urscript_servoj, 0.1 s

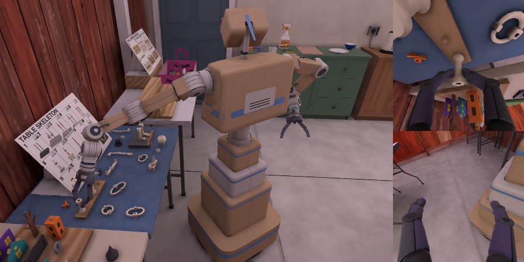R joints -37 81 -30 118 -63 14 71, -113 -324 54, -65 56 -51, 74 62 -26, 126, tips 0 -74 146, 0 74 147. L joints 44 57 111 45 56 -19 -149, -25 858 59, -27 42 -87, -84 -54 0, 9, tips 0 13 145, 0 -13 146. Torso joints 437. Base. Camera -928 819 881, 74 -43 -53, -51 -86 -1
servoj([-0.6403, 1.4098, -0.5194, 2.0619, -1.0912, 0.2468, 1.2429]) # right
rq_move(0) # right
set_thumb([0.000, -0.074, 0.146]) # right
set_index([0.000, 0.074, 0.147]) # right
servoj([0.7748, 0.9867, 1.9307, 0.7839, 0.9857, -0.3390, -2.5981]) # left
rq_move(236) # left
set_thumb([0.000, 0.013, 0.145]) # left
set_index([0.000, -0.013, 0.146]) # left
set_torso([0.437])
set_base([0.000, 0.000, 0.0000])

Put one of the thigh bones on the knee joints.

servoj([0.7982, 0.9837, 1.8954, 0.8159, 1.0118, -0.3550, -2.6185]) # left
rq_move(255) # left
set_thumb([0.000, 0.001, 0.140]) # left
set_index([0.000, 0.005, 0.138]) # left
set_base([0.000, 0.000, 0.0003])
